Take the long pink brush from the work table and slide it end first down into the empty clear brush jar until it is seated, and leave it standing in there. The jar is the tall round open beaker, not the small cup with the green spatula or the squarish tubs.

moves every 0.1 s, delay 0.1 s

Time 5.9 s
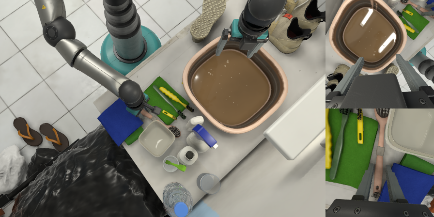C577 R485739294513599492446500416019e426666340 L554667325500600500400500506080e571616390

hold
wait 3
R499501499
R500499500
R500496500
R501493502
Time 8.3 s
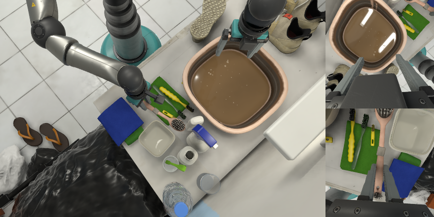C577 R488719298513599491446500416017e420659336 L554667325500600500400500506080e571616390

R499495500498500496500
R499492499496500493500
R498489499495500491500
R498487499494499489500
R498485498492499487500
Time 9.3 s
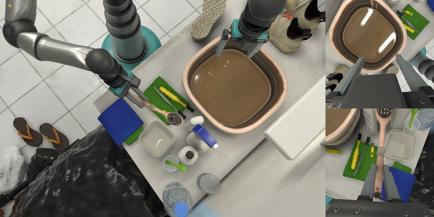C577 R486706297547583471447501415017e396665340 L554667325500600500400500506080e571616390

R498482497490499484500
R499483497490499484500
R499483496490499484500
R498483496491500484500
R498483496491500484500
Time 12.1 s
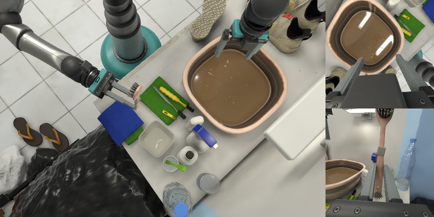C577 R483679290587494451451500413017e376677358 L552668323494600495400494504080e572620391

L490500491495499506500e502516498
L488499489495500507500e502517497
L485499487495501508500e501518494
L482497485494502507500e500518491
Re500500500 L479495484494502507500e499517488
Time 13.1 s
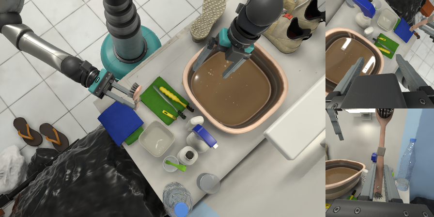C577 R483679290587494451451500413017e376677358 L533663308470593478405473514080e571636380

L468479483493507503500e492499476
L468477484493507501500e491495476
L468475486492507500500e490493476
L469474488493507500500e490490477
L471474490493507499500e490488479
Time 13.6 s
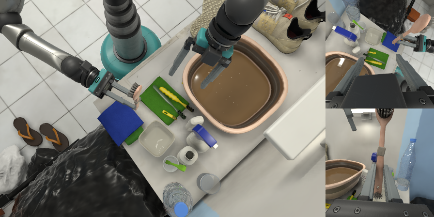C577 R483679290587494451451500413017e376678358 L516651299464588469409473530080e566635367

Re500496499 L473475492493506498500e489485482
L476477494493506497500e489484484
L479478495494505497500e490484487
L481480497494504497500e491483490
L483482498495503497500e492484492
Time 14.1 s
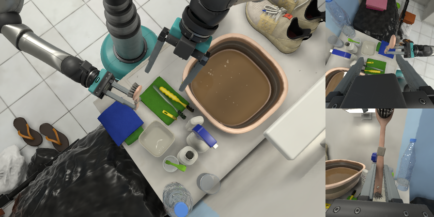C577 R483679290587494451451500413017e376677357 L501637294464585462412482544080e559625356

L487485499496503497500e493488493
L490488499496502498500e495492495
L493492500497502499500e497493498
L495494500
hold
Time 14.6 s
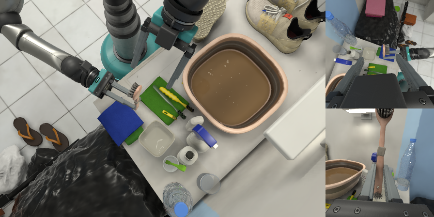C577 R483679290587494451451500413017e376677357 L495630294466584458413489549080e557621354

hold
hold
L499501500
L497503500500500499495
L495506499
L493509498500500500500
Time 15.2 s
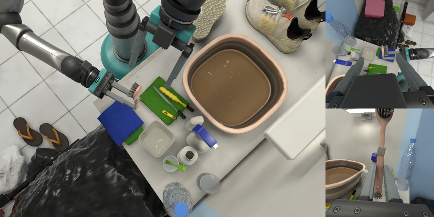C577 R483679290587494451451500413017e376677357 L494630294466584458413490549075e556620353

L491512497500500501495
L490515495
L489517494500500501495
L489518493
L489519493500500500495
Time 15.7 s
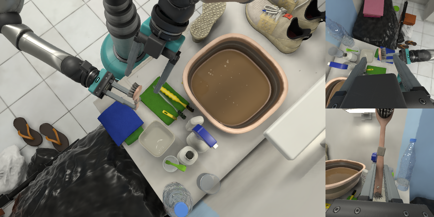C577 R483679290587494451451500413017e376677357 L489637292465584458414489549065e556623351

L490520493
L492517493500500500495
L493514494500500501500
L495510496500500501495
L497506497
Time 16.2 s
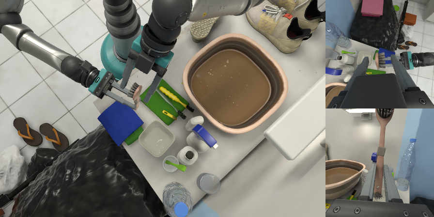C577 R483679290587494451451500413017e376677357 L484647288465584459414488549055e554627349

L499502498500500500495
hold
hold
L501500501500500500495
hold
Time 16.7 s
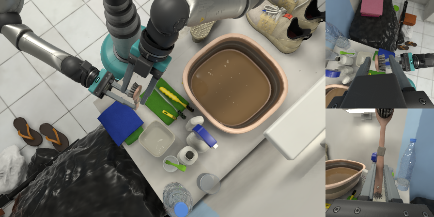C577 R483679290587494451451500413017e376677357 L484648287465584459414488549045e553627348

L500500500500500500495
hold
L500500500500500500495
hold
L500500500500500500495
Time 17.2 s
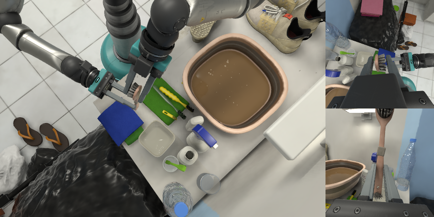C577 R483679290587494451451500413017e376677357 L484648287465584459414488549030e554627349

hold
L500500500500500500495
hold
L500500500500500500495
hold
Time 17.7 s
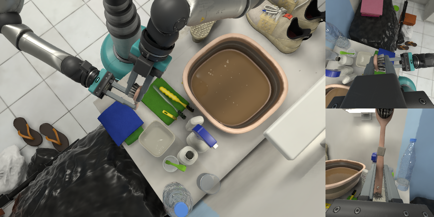C577 R483679290587495451451500413017e376677357 L484648287465584459414488549021e554627349

hold
hold
R500500500500500500528
hold
hold
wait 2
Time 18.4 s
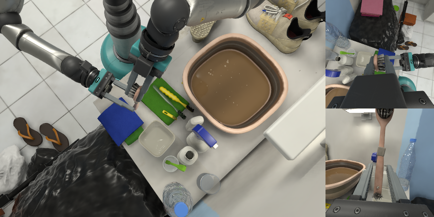C577 R483679290587494451451500413043e376677357 L484648287465584459414488549021e554627349

hold
R498500501
R496500502
R492501504500500500508
R487501505
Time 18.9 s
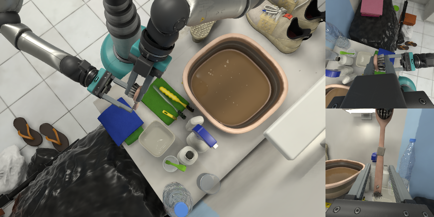C577 R482679290587494451451500413045e375677358 L484648287465584459414488549021e554627349

R481500505500500500516
R477499504
R475499501500500500510
R474498496e481477500
R475497492500499500507e485477498
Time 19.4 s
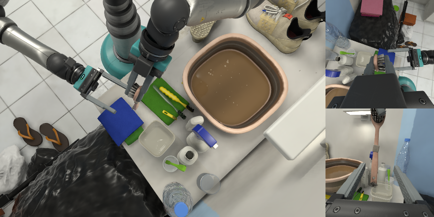C577 R469678291587495451450500413071e364668360 L484648287465584459414488549021e554627349

R479497490e489479496
R486497492e493485497
R491498494e497491497
R495499496e498494498
Re500498499
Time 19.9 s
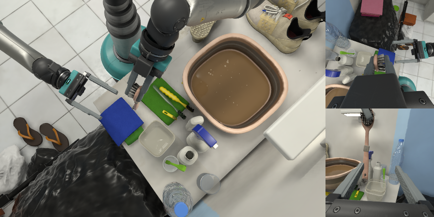C577 R462677288587495451451500413078e360661359 L484648287465584459414488549021e554628348

hold
hold
hold
L501499499500499500500
L503497498
L505494495500498500500
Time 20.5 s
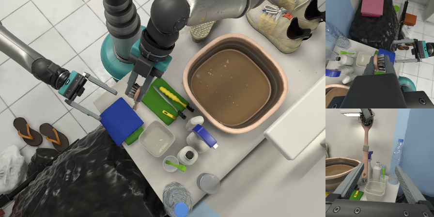C577 R462677287587495451451500413078e361661359 L484648287465584458413488548021e554627349

L507492493500497500500
L510490490500495500500
L513489487499495500500
L517488484499494500500
L520486481499492500500
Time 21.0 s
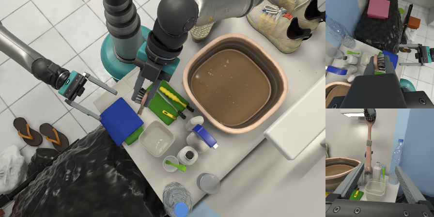C577 R462677287587495451451500413078e361661359 L491642281469584455410488541021e553625348

L524486477499491500500
L527487474499490500500e497491499
L530488472499489500500
L532489470499489499500
L533492470499489499500
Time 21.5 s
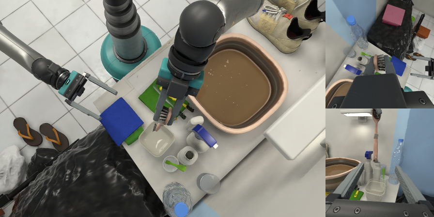C577 R462677288587495451451500413078e361661359 L504636268476583450404488525021e551622347

L533495470499488500500
L532497471499488500500
L531500472499488500500
L530503474498489500500
L530505476498489499500
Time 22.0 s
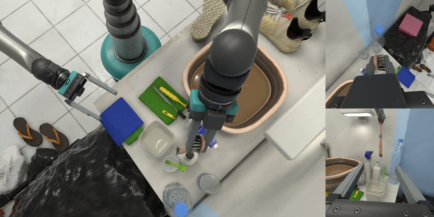C577 R462677287587495451451500413078e360661359 L523635251489582445401488503021e544619342

L529508477499488499500
L527510479499488500500
L525513481499489500500
L523515484499489500500
L520517486499488500500
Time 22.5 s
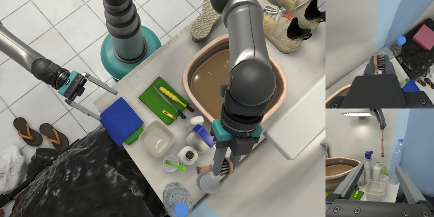C577 R462677287587495451451500413078e360661359 L537640241500582443402488484021e539618338

L518519488499488499500
L515519490499489499500
L512518492499490500500
L509517494499492500500
L507516495499494500500
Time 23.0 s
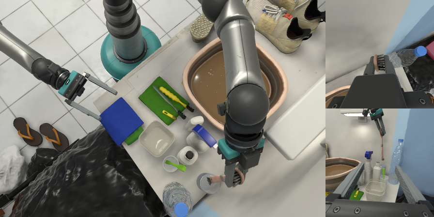C577 R462677287587495451451500413078e360661359 L545650236512581442407488464021e535622335

L504514496500497500500
L503511497
L501509498
L501508498
L501505499
